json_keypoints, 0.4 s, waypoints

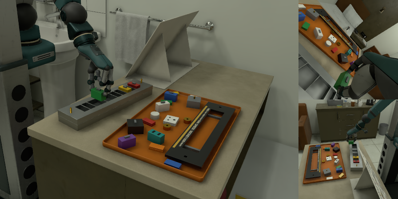R -87 -491 102, -13 1 -99, -13 -99 1, 25, tips 15 19 124, 15 73 125, 7 45 63. Base. Camera -764 -1009 475, 81 41 -43, 48 -88 6
{"arm": {"points": [-70.6, -492.2, 220.5, -83.7, -468.6, 101.5, -89.5, -513.0, 101.7], "thumb": [14.7, 19.2, 124.2], "index": [15.0, 73.0, 125.2], "middle": [6.7, 45.0, 62.8]}, "base": [0.0, 0.0, 0.000]}

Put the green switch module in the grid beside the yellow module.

{"arm": {"points": [-70.6, -492.1, 220.6, -84.5, -476.2, 101.6, -88.3, -505.4, 101.8], "thumb": [16.0, 39.4, 119.6], "index": [17.5, 53.1, 120.3], "middle": [6.8, 45.0, 62.7]}, "base": [106.1, -0.1, -0.001]}
